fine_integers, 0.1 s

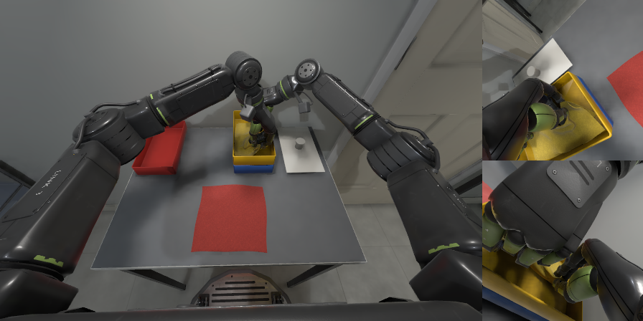R 605 -58 87, 17 20 -96, 0 98 21, 0, tips 16 34 124, 21 48 125, 4 46 125, -13 47 122, -27 49 109. L 497 -48 90, 7 34 -94, 0 94 34, 0, tips 17 -55 121, 20 -71 125, 5 -44 124, -13 -56 122, -27 -57 109. Base. Camera 100 -3 490, 63 -2 -77, -3 -100 0
60483,-5809,8720,234,29562,3103,0,1570,3423,12355,2130,4791,12486,446,4607,12482,-1295,4718,12199,-2721,4925,10945,49654,-4824,8978,193,30276,5355,0,1749,-5498,12091,2030,-7055,12481,456,-4421,12379,-1268,-5557,12201,-2716,-5747,10932,0,0,0

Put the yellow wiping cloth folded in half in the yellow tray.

60595,-5974,8696,230,29560,3105,0,1652,4903,11840,1976,3807,12084,406,4260,12300,-1295,4712,12200,-2708,4962,10944,49652,-5093,8866,188,30278,5361,0,1741,-6116,11724,2037,-6672,12429,453,-4192,12277,-1269,-5607,12203,-2703,-5746,10933,3,8,4
